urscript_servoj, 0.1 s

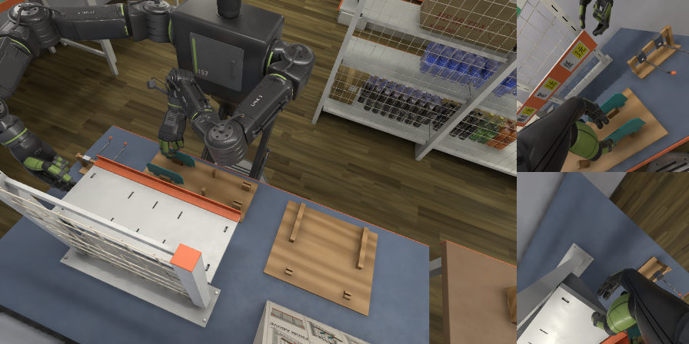R joints 95 51 -100 78 122 -71 109, 547 -207 991, 1 92 -39, 4 -39 -92, 30, tips 15 24 124, 23 69 126, 6 69 126, -10 40 66, -22 40 59. L joints 81 -10 -102 120 52 -114 126, 273 -79 898, 0 11 -99, -100 -1 0, 25, tips 15 -27 125, 24 -67 125, 6 -67 126, -10 -40 66, -21 -40 59. Torso joints 416. Base. Camera 734 313 1632, -55 -11 -83, -36 93 11
servoj([1.6552, 0.8985, -1.7394, 1.3620, 2.1234, -1.2367, 1.8999]) # right
rq_move(175) # right
set_thumb([0.015, 0.024, 0.124]) # right
set_index([0.023, 0.069, 0.126]) # right
set_middle([0.006, 0.069, 0.126]) # right
set_ring([-0.010, 0.040, 0.066]) # right
set_little([-0.022, 0.040, 0.059]) # right
servoj([1.4203, -0.1727, -1.7860, 2.1014, 0.9073, -1.9851, 2.2002]) # left
rq_move(188) # left
set_thumb([0.015, -0.027, 0.125]) # left
set_index([0.024, -0.067, 0.125]) # left
set_middle([0.006, -0.067, 0.126]) # left
set_ring([-0.010, -0.040, 0.066]) # left
set_little([-0.021, -0.040, 0.059]) # left
set_torso([0.416])
set_base([0.000, 0.000, 0.0000])

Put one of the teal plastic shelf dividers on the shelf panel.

rq_move(174) # right
set_middle([0.006, 0.070, 0.126]) # right
set_little([-0.021, 0.039, 0.059]) # right
servoj([1.4201, -0.1742, -1.7863, 2.1012, 0.9079, -1.9852, 2.2014]) # left
rq_move(193) # left
set_thumb([0.015, -0.029, 0.125]) # left
set_index([0.024, -0.066, 0.125]) # left
set_middle([0.006, -0.066, 0.126]) # left
set_base([0.000, 0.000, 0.0001])
